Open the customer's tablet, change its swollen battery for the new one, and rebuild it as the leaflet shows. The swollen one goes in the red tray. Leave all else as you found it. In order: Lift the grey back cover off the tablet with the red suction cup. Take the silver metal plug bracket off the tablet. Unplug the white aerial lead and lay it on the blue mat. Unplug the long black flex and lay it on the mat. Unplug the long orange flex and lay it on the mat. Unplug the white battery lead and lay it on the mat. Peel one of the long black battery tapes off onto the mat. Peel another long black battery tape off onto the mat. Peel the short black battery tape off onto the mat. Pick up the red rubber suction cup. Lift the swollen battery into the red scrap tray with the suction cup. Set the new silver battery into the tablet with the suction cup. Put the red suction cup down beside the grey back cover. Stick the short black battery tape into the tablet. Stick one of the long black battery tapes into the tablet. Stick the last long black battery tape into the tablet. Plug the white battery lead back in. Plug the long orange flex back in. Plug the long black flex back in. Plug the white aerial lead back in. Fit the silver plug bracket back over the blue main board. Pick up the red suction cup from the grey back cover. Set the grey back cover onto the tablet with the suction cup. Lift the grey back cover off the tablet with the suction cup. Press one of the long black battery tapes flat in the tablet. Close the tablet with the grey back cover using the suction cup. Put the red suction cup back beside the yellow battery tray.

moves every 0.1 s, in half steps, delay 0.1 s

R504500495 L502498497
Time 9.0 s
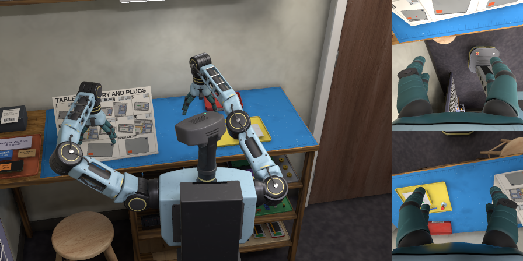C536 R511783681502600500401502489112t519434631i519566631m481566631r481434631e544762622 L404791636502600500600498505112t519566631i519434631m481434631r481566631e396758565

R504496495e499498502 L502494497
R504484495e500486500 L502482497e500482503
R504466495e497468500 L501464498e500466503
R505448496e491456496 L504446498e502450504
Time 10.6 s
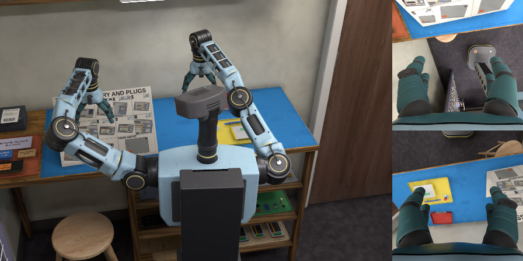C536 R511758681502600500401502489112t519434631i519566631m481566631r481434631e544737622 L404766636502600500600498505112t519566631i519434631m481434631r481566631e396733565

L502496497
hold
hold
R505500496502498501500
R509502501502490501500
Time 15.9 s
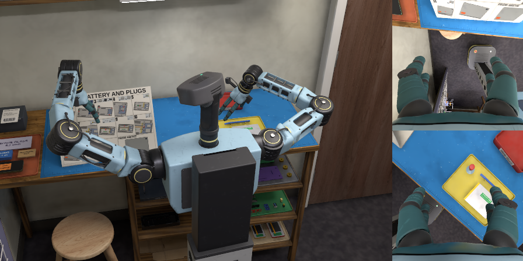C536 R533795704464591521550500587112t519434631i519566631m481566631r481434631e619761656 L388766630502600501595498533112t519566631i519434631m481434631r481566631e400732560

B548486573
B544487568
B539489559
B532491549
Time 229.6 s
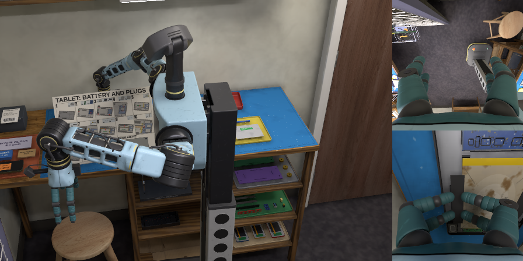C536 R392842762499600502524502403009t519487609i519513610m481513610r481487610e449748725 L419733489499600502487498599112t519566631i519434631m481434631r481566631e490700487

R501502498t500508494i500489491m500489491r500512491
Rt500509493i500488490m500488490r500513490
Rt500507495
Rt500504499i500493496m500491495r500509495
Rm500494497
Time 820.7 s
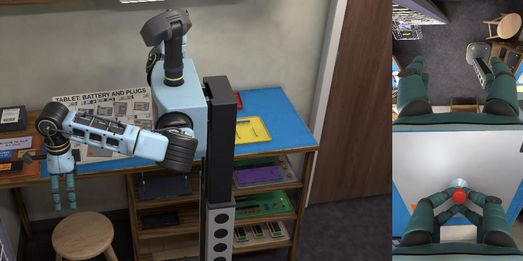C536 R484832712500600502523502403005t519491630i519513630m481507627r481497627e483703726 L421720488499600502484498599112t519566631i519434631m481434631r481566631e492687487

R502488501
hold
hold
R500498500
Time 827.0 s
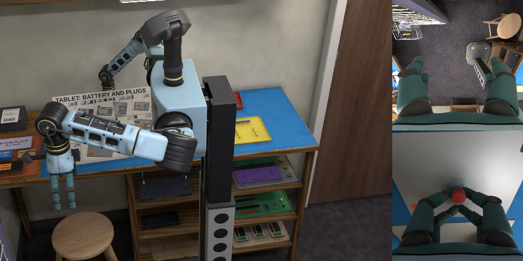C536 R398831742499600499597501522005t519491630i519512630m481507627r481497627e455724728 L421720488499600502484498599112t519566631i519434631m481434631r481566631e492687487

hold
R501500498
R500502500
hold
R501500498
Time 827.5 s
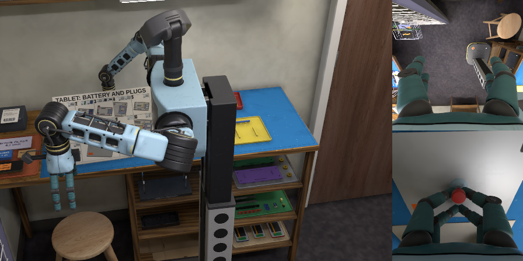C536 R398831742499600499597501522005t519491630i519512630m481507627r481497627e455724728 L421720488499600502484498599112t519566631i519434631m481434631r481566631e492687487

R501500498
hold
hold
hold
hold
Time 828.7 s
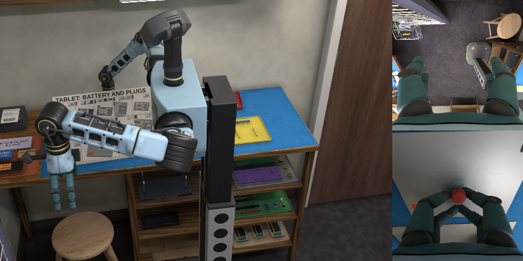C536 R398832742499600499597501522005t519491630i519512630m481507627r481497627e455725728 L421720488499600502484498599112t519566631i519434631m481434631r481566631e492687487

R503502500
hold
R503502500
R501502498
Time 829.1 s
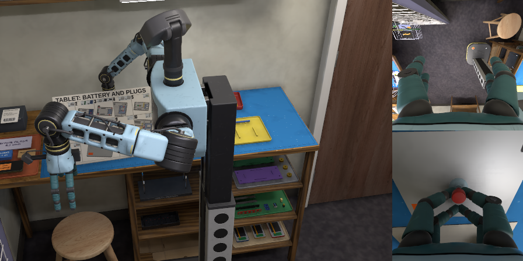C536 R398833742499600499597502522005t519491630i519512630m481507627r481497627e455726728 L421720488499600502484498599112t519566631i519434631m481434631r481566631e492687487

R501502498
R501502498
hold
R503502500
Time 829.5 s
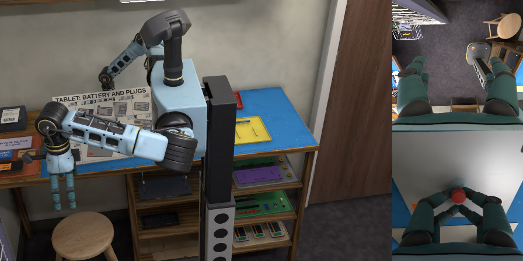C536 R398834742499600499597502522005t519491630i519512630m481507627r481497627e455726728 L421720488499600502484498599112t519566631i519434631m481434631r481566631e492687487

hold
R503502500
R501498498
hold
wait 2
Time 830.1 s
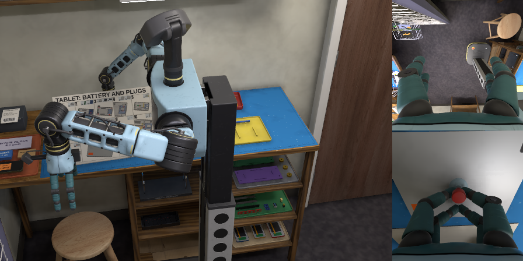C536 R398834742499600499597501522005t519491630i519512630m481507627r481497627e455727728 L421720488500600502484498599112t519566631i519434631m481434631r481566631e492687487

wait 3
R503500500
hold
R503502500
R503504500
hold
R501502498
hold
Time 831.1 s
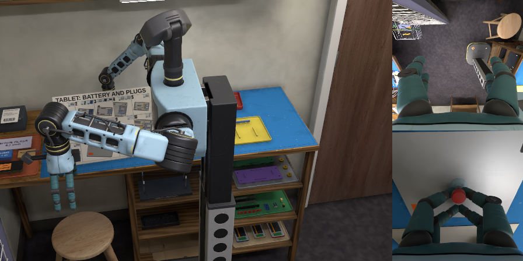C536 R398834742499600499597502522005t519491630i519512630m481507627r481497627e455727728 L421720488499600502484498599112t519566631i519434631m481434631r481566631e492687487

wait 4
R503502500
hold
hold
hold
R503506500
hold
R503508500
Rt500520490i500464474
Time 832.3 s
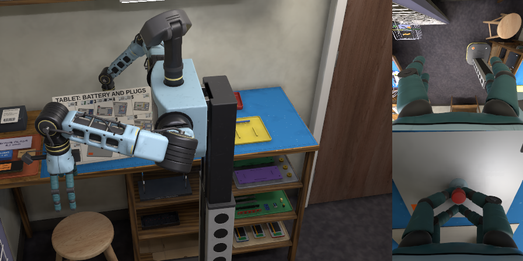C536 R398834742498600500597502522005t519491630i519512630m481507627r481497627e455727728 L421720487499600502484498599112t519566631i519434631m481434631r481566631e492687487

R503508500498502499500
hold
R501510498
hold
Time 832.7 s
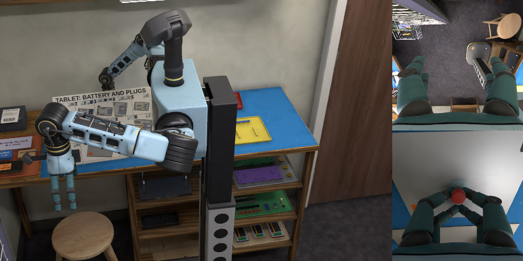C536 R398834742499600500598501521005t519491630i519512629m481507627r481497627e455727728 L421720487499600502484498599112t519566631i519434631m481434631r481566631e492687487

hold
hold
hold
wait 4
R502504501
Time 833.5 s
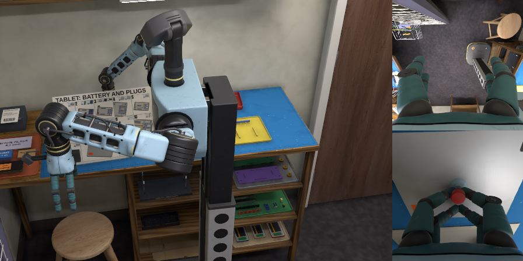C536 R398834742499600500598501521005t519491630i519512629m481507627r481497627e455728728 L421720487499600502484498599112t519566631i519434631m481434631r481566631e492687487

R502506501
hold
R503504500
hold
R503502500
hold
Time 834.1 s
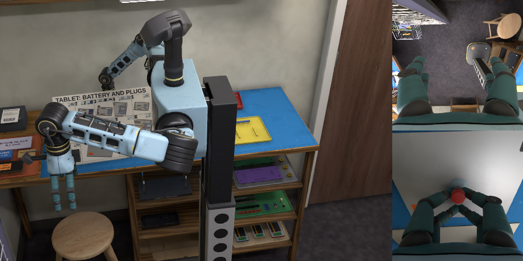C536 R398834742499600499598501521005t519491630i519512629m481507627r481497627e455727728 L421720488499600502484498599112t519566631i519434631m481434631r481566631e492687487

Rt500521489i500465476
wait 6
R503500500
hold
hold
hold
hold
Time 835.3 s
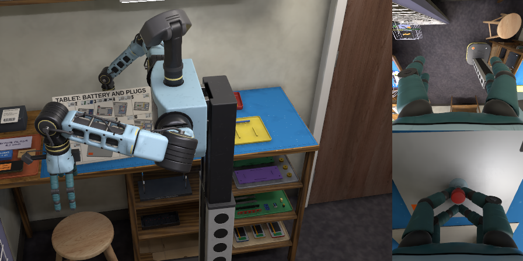C536 R398834742499600499598501521005t519491630i519512629m481507627r481497627e455727728 L421720488499600502484498599112t519566631i519434631m481434631r481566631e492687487

hold
hold
hold
hold
hold
R503498500
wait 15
R501496498
hold
hold
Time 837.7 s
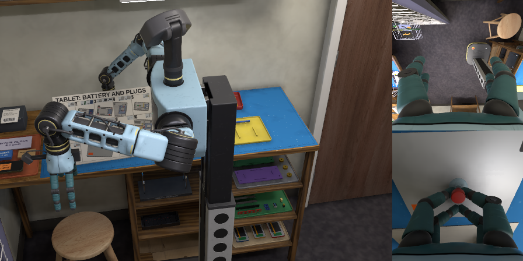C536 R398834742499600499598501521005t519491630i519512629m481507627r481497627e455727728 L421720488499600502484498599112t519566631i519434631m481434631r481566631e492687487

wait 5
Rt500522488i500466477
hold
hold
R503496500
hold
hold
R501496498
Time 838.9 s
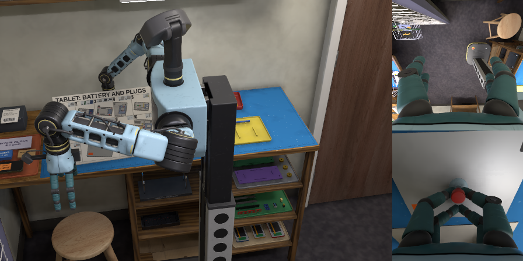C536 R398833742499600499598501521005t519491630i519512629m481507627r481497627e455726728 L421720488500600502484498599112t519566631i519434631m481434631r481566631e492687487

hold
hold
hold
hold
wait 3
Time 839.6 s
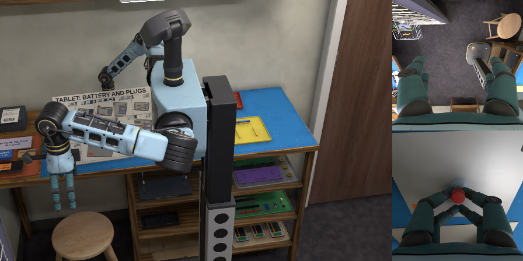C536 R398833742499600499598501521005t519491630i519512629m481507627r481497627e455726728 L421720488499600502484498599112t519566631i519434631m481434631r481566631e492687487

hold
R503500500
R503502500
hold
R503502500
R503502500
hold
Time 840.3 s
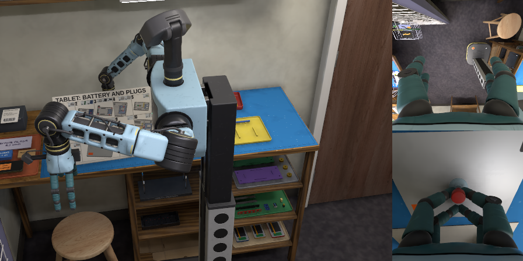C536 R398834742499600499598501521005t519491630i519512629m481507627r481497627e455727728 L421720488499600502484498599112t519566631i519434631m481434631r481566631e492687487

R503504500
R503498500
hold
hold
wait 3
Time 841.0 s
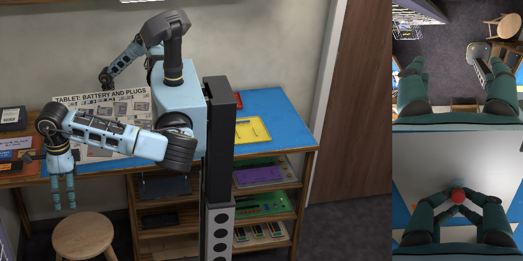C536 R398834742499600499598501521005t519491630i519512629m481507627r481497627e455727728 L421720488499600502484498599112t519566631i519434631m481434631r481566631e492687487

hold
R501500498
R501502498
R501504498
R501506498
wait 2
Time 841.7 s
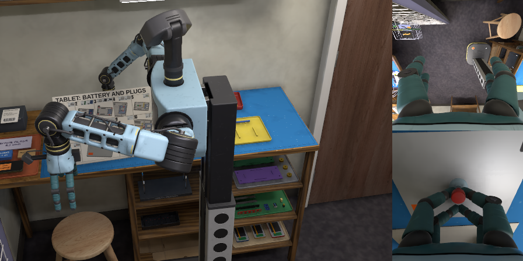C536 R398834742499600499598501521005t519491630i519512629m481507627r481497627e455727728 L421720488499600502484498599112t519566631i519434631m481434631r481566631e492687487

hold
R503502500
R503500500
hold
R500498497
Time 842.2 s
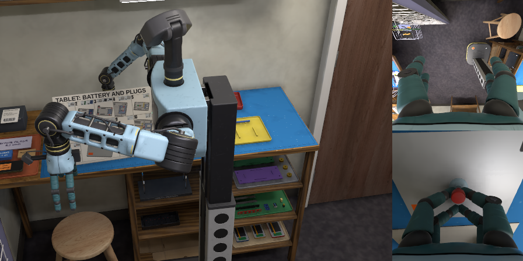C536 R398834742499600499598501521005t519491630i519512629m481507627r481497627e455727728 L421720488499600502484498599112t519566631i519434631m481434631r481566631e492687487

hold
R500498500
R502496501
R502498501
R502500501
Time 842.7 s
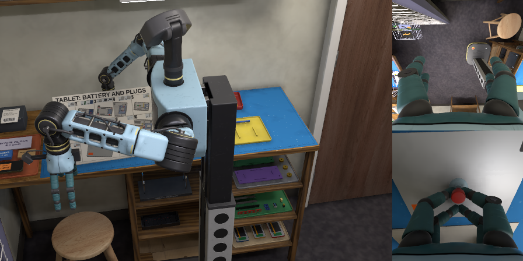C536 R398834742499600499598501521005t519491630i519512629m481507627r481497627e455727728 L421720488499600502484498599112t519566631i519434631m481434631r481566631e492687487

R502504501
R502506501
hold
hold
R503504500
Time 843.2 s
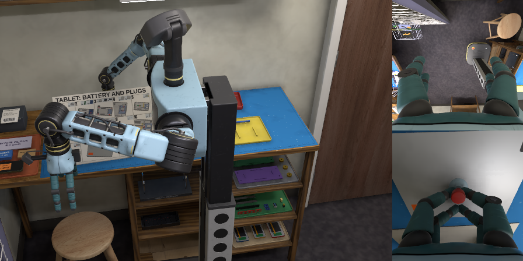C536 R398834742499600499598501521005t519491630i519512629m481507627r481497627e455728728 L421720487499600502484498599112t519566631i519434631m481434631r481566631e492687487

R504500501
R505500504
R506500502
R508498499
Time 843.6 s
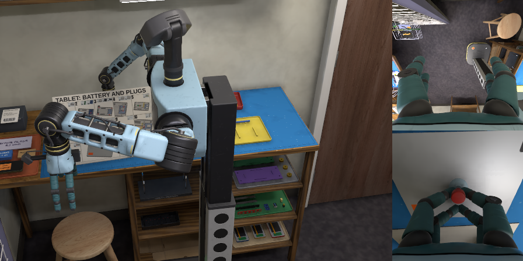C536 R398834743499600499598501521005t519491630i519512629m481507627r481497627e455727728 L421720488500600502484498599112t519566631i519434631m481434631r481566631e492687487

R507500498
R506502499
R506502499
R507504498
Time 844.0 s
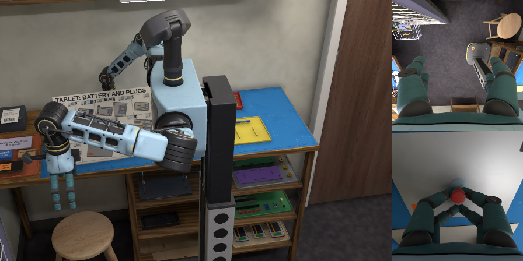C536 R398834743499600499598501522005t519491630i519512629m481507627r481497627e455726728 L421720488500600502484498599112t519566631i519434631m481434631r481566631e492687487

hold
Ri500467478
R506504499
R503506500
hold
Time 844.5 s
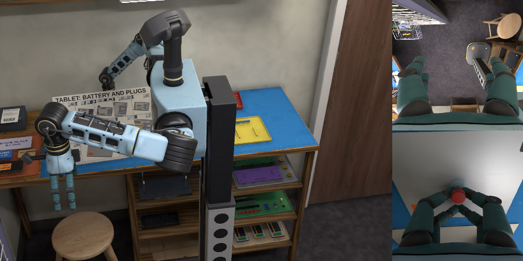C536 R398834742499600499598502522005t519491630i519512629m481507627r481497627e455727728 L421720488499600502484498599112t519566631i519434631m481434631r481566631e492687487

hold
hold
hold
R503506500
hold
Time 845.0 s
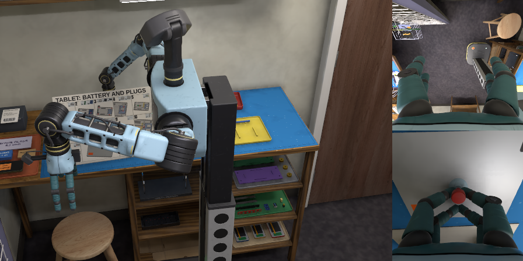C536 R398834742499600499598501521005t519491630i519512629m481507627r481497627e455727728 L421720487499600502484498599112t519566631i519434631m481434631r481566631e492687487

R503506500500500500500
R503506500503498500500
R503508500504498501500
R503510500507498500500
R503510500507500500500
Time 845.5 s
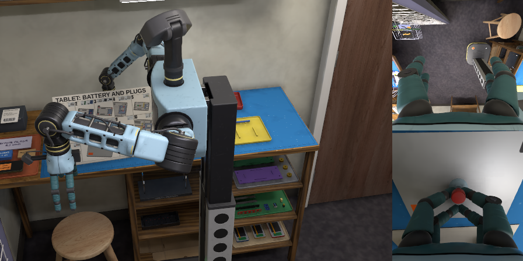C536 R398834742498600502597501522005t519491630i519512629m481507627r481497627e455727728 L421720487499600502484498599112t519566631i519434631m481434631r481566631e492687487

R503510500507500500500
R503512500507500500500
R503514500507500500500
R503514500507500500500
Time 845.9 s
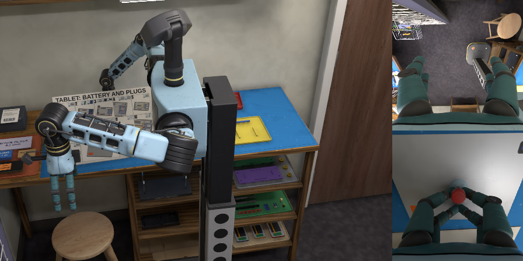C536 R398835742498600507597501522005t519491630i519512629m481507627r481497627e455727728 L421720487499600502484498599112t519566631i519434631m481434631r481566631e492687487

R503516502507500500500
R503516502507500500500
R503516502506500499500
R503516502
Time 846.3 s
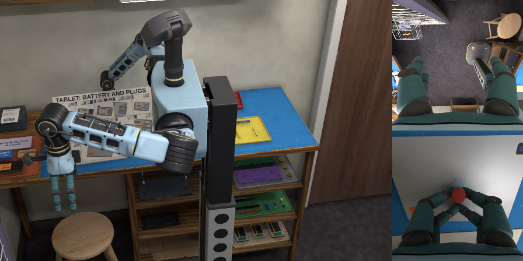C536 R398835742497599513598500522005t519491630i519512629m481507627r481497627e455727728 L421720487499600502484498599112t519566631i519434631m481434631r481566631e492687487

hold
R502518504
hold
Rt500522487i500466479
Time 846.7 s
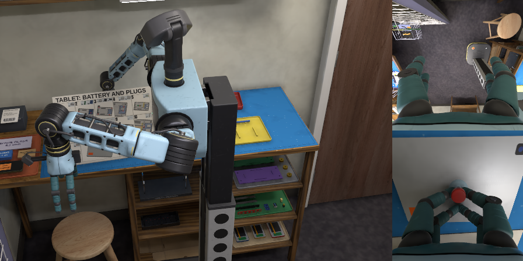C536 R398835742497599514598500522005t519491630i519512629m481507627r481497627e455727728 L422720487499600502484498599112t519566631i519434631m481434631r481566631e492687487

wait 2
R503514502498502499500
R503512502
R503510502
R503508502
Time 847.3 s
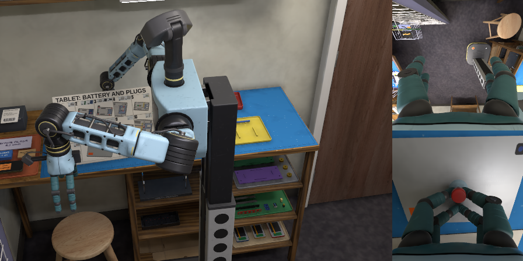C536 R398835742497599514598500521005t519491629i519512629m481507627r481497627e455727728 L421720487499600502484498599112t519566631i519434631m481434631r481566631e492687487

hold
R503508502
hold
R503506502
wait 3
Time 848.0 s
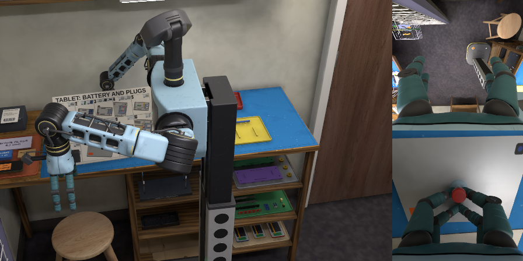C536 R398835742498599514598499521005t519491629i519512630m481507627r481497627e455727728 L421720487499600502484498599112t519566631i519434631m481434631r481566631e492687487

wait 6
R503504500
R503506500
hold
R503504502
R504502501
hold
R502502497
R501500498
R502500501
